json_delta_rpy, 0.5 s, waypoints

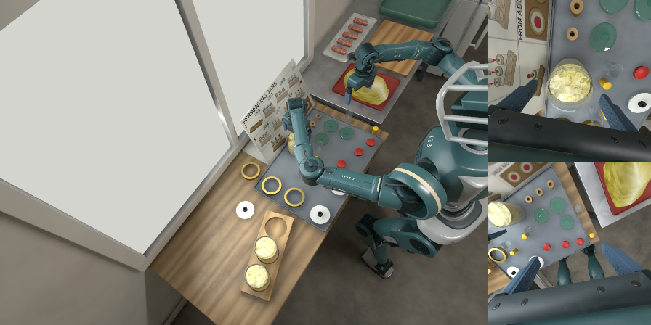R 470 -18 312, 0 0 -100, 0 -100 0, 110. L 580 220 144, 0 0 -100, -98 -21 0, 110. Base. Camera -50 750 1400, 47 -18 -87, -60 -78 -16

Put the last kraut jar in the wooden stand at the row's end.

{"right": {"position": {"x": 0.1, "y": -0.2, "z": -0.4}, "rotation": {"roll": 0.0, "pitch": 0.1, "yaw": 0.0}}, "left": {"position": {"x": 0.0, "y": 0.1, "z": -43.8}, "rotation": {"roll": 0.1, "pitch": -0.4, "yaw": 0.0}}, "base": {"forward": 0.0, "left": 0.2, "turn_left": 0.0}}
